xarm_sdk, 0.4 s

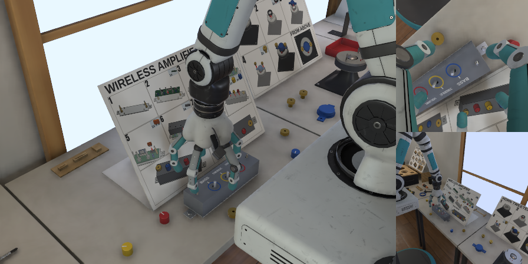R 390 13 898, 0 0 -100, 100 -1 0, 115, tips 0 -69 147, 61 -20 147, 37 51 147, -37 52 147, -62 -20 147. Base. Camera -80 549 1505, 55 -60 -58, -73 -68 0
arm.set_servo_cartesian([389.7, 13.2, 897.5, -179.8, -0.2, 89.6])
arm.set_gripper_position(617)
arm.move_thumb(0.0, -69.2, 147.1)
arm.move_index(60.8, -19.8, 146.9)
arm.move_middle(36.7, 51.1, 146.8)
arm.move_ring(-37.5, 51.9, 147.1)
arm.move_little(-61.8, -20.3, 147.2)
base.move(0.0, 0.0, 0.0)

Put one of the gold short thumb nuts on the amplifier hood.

arm.set_servo_cartesian([389.6, 13.2, 897.5, -179.8, -0.3, 89.6])
arm.set_gripper_position(542)
arm.move_thumb(0.0, -62.2, 147.1)
arm.move_index(50.5, -16.8, 146.4)
arm.move_middle(30.4, 42.1, 146.3)
arm.move_ring(-31.6, 43.1, 146.6)
arm.move_little(-51.5, -16.7, 146.7)
